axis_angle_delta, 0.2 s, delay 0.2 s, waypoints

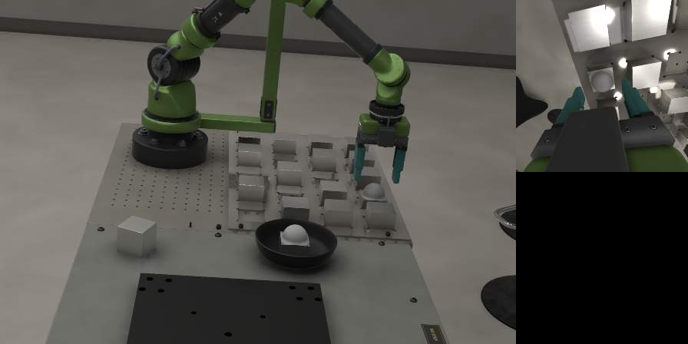R 207 433 66, 0 0 -100, 0 -100 0, 68. Camera 1815 90 733, -92 6 -39, 3 100 8

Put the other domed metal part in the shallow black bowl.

position: 0.0 0.0 -4.2; rotation: 0.67 -0.21 0.71 0.1
